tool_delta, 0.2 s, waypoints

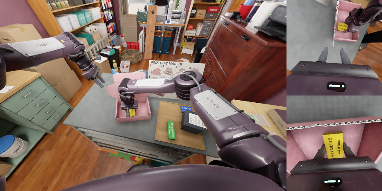R -93 622 390, -1 98 17, -99 1 -12, 55. L -265 417 464, 38 93 -4, 13 -10 -99, 40. Base. Head -9 49. Camera 646, 0 76 66, 100 0 0

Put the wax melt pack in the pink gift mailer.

R501499505500500500517 L499501499 B500500500
